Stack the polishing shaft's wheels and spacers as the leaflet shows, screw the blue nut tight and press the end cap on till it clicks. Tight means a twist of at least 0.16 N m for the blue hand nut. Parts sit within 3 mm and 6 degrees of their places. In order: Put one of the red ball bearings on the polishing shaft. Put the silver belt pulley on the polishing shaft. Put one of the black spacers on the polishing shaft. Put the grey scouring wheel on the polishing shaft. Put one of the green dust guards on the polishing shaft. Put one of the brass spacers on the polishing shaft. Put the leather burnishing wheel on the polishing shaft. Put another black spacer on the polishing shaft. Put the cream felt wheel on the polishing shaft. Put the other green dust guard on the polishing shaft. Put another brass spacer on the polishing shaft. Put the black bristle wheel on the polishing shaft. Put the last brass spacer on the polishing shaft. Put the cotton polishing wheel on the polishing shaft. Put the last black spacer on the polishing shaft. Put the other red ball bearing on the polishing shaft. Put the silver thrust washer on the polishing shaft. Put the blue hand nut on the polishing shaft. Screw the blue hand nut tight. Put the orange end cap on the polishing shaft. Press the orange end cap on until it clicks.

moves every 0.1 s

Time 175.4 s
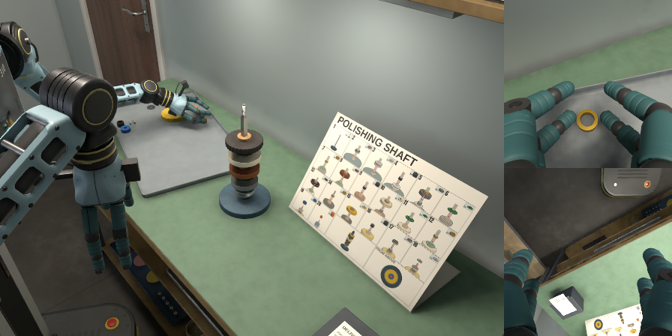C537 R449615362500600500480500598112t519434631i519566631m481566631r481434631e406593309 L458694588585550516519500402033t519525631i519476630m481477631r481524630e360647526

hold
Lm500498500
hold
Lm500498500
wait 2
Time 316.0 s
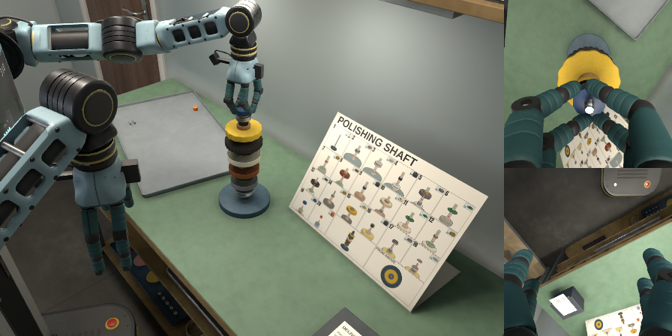C537 R449615362500600500480500598112t519434631i519566631m481566631r481434631e406593309 L497626477500600500550500586003t522504628i519485631m481498627r481512631e424589493

Li500506499m500493503r500498500
Lt496506503i500506499
Lt496507503i500505499m500492503r500499500
Lt497507502m500491503
Lt497510503i500501499m500488504r500502500
L498500503500498500500t497517503i500494499m500481504r500509500
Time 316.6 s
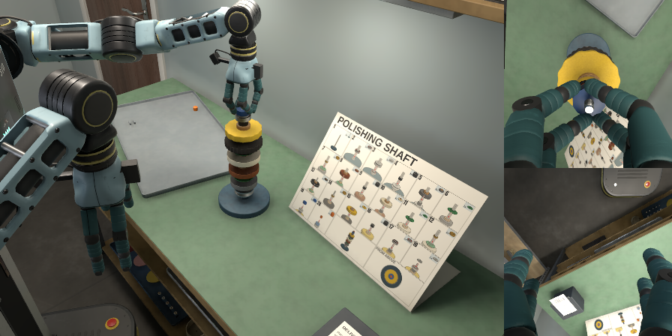C537 R449615362500600500480500598112t519434631i519566631m481566631r481434631e406593309 L497626477500600500552500585003t522504628i519485632m481498627r481513631e424589494

L498499503500482500500t497521503i500490499m500477504r500513500
L498499503500462500500t497524504i500490499m500474504
L498501503500447500500t497525504m500474504r500507500
L498502501500441500500t498510501
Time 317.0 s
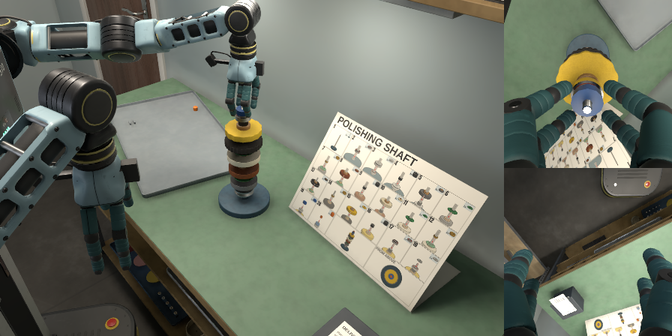C537 R449615362500600500480500598112t519434631i519566631m481566631r481434631e406593309 L497625478500600500529500596032t520524631i519476631m481478630r481524631e424588493

L498500500500440500500t499501500i500499500m500497500
L497499500500440500500t500496500m500503500
L497498500500440500500
L497499501500440500500
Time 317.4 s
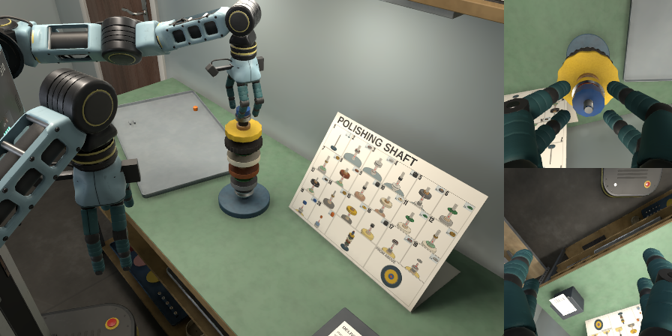C537 R449615362500600500480500598112t519434631i519566631m481566631r481434631e406593309 L497625478499600500452500587037t519527631i519474631m481473631r481526631e424589492

L498499501500440500500
L498500501500439500500
L497500501500439500500
L497500501500443499500
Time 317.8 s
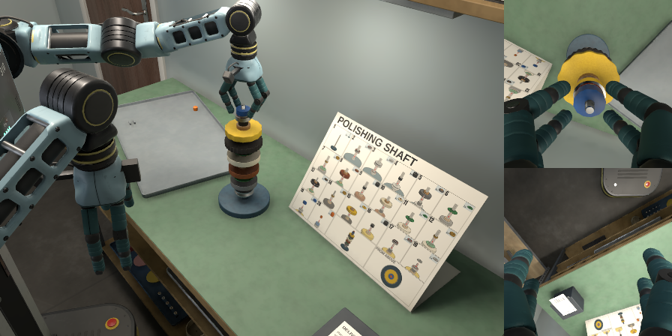C537 R450615362500600500480500598112t519434631i519566631m481566631r481434631e406593309 L497625478499600500406499534036t519526631i519474631m481474631r481526631e424590491

L497499501500460499500
L498499501500478499500
hold
hold
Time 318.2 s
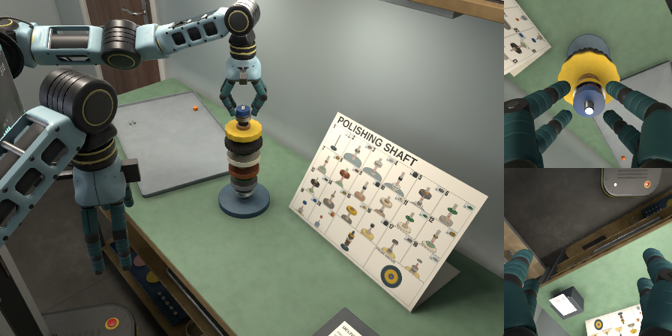C537 R449615362500600500480500598112t519434631i519566631m481566631r481434631e406593309 L497625478500600500400500498036t519526631i519474631m481474631r481526631e424591492

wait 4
L498500501
hold
hold
hold
L498488501t500497499i500504499m500504499r500496499
